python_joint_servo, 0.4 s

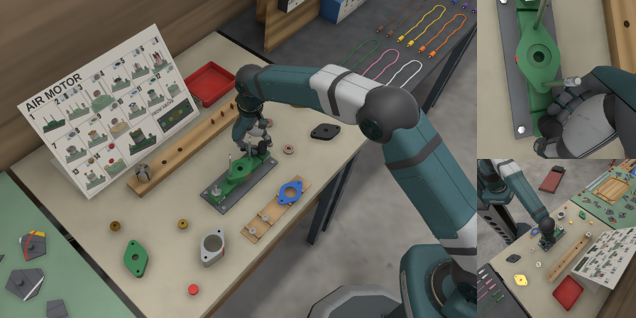R joints 49 49 71 60 -44, 429 -436 65, -60 5 -80, 80 -6 -60, 34, tips 15 22 124, 21 71 126, 4 71 125. Torso joints 630. Base. Camera 514 238 964, -2 -58 -82, -100 3 0
arm.servo_j([0.847, 0.858, 1.243, 1.041, -0.771])
arm.gripper.move(0.034)
arm.move_thumb(0.015, 0.022, 0.124)
arm.move_index(0.021, 0.071, 0.126)
arm.move_middle(0.004, 0.071, 0.125)
torso.move(0.630)
base.move(0.000, 0.000, 0.000)

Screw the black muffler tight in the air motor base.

arm.servo_j([0.843, 0.853, 1.255, 1.030, -0.860])
arm.gripper.move(0.015)
arm.move_thumb(0.016, 0.037, 0.121)
arm.move_index(0.021, 0.060, 0.123)
arm.move_middle(0.004, 0.064, 0.123)
